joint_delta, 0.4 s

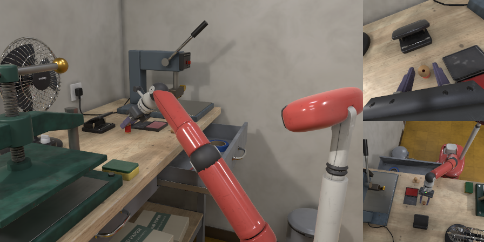R joints 2 36 -59 41 57 73 150, 703 -247 194, 72 -11 -68, -16 -99 0, 46. Torso joints 195. Camera 40 880 578, 34 -90 -27, -94 -35 1

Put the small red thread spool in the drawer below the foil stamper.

R500503502501501495499500
